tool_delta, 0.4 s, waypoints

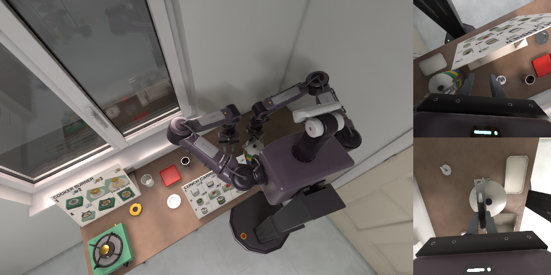R 209 1089 635, -1 100 0, 54 0 -84, 15. L 46 1015 526, 0 97 -24, -100 0 2, 36. Base. Camera 2118, -7 85 51, 100 8 0

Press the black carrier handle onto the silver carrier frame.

R506522513500500500485 L500500500500500500500 B500500500
